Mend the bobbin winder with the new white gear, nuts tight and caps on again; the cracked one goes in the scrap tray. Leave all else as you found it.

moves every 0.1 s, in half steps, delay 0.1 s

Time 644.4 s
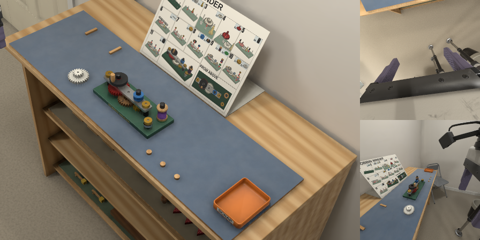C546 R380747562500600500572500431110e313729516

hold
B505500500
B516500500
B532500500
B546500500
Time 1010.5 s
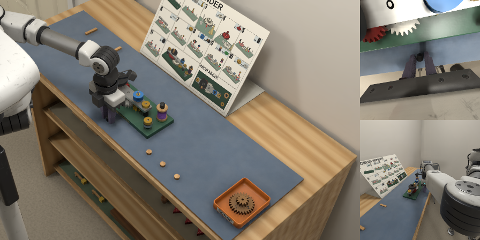C546 R463805541500600500572500431021e378741571

hold
R500500500500500500493
hold
hold
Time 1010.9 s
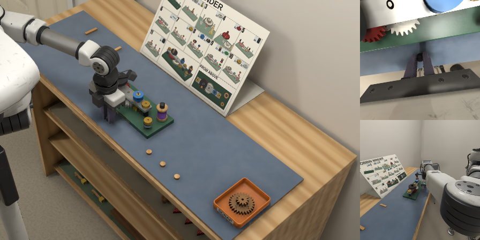C546 R463805541500600500572500431015e378741571

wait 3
R500488500
R498476499
R498468499
R500464500
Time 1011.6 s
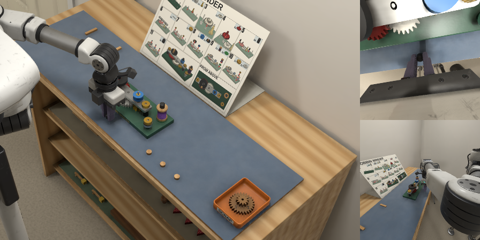C546 R463802541500600500572500431015e378740571

R501454498
R501446498
R501438498
R503436503
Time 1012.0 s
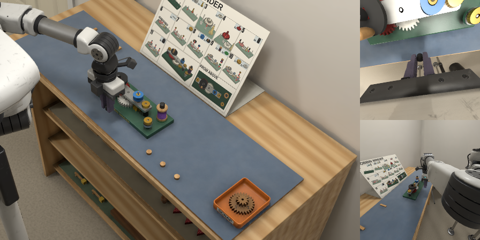C546 R463792540500600500572500431015e378735571

R515440510
R529448516
R542462518
R550476520
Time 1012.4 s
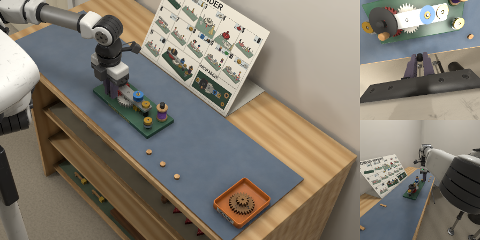C546 R467779543500600500572500431015e381729571

R554490523
R549498522
R545500521
R542502518
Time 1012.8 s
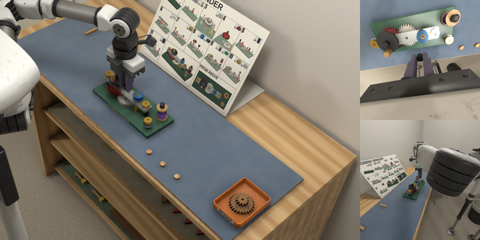C546 R478777547500600499572500431015e391727573

R536508516
R530514511
R518518507
R507522501
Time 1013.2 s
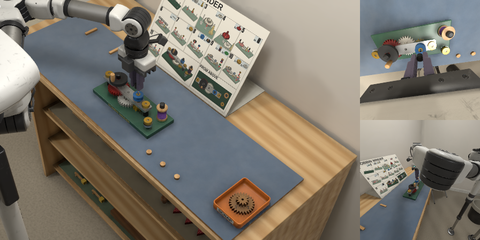C546 R485779550500600500572500431015e398727574

R500518500
R500512500
R499506502
hold
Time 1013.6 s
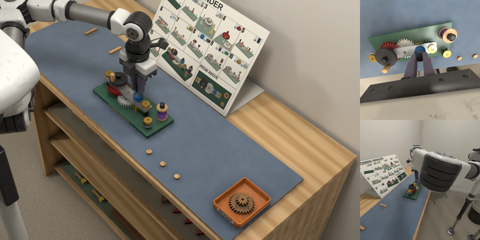C546 R486783551500600500572500431015e398729575

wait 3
R500502500
R500504500
R500506500
R500506500
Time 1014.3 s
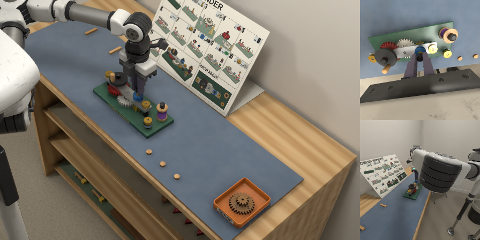C546 R485783551500600500572500431015e398729575

R500506500
R500506500
R500506500
R500504500
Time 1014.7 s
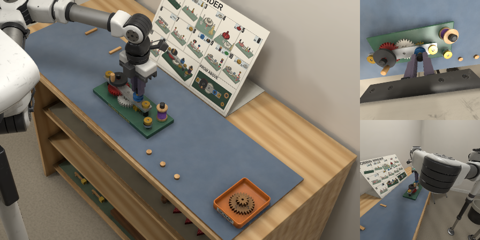C546 R485784551500600500572500431015e398730575

R500506500
R500506500
R501506498
hold
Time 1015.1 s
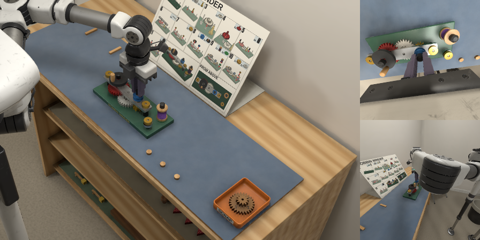C546 R485785550500600500572500431015e398730575

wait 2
R498508499
R498510499
R498512499
R498514499
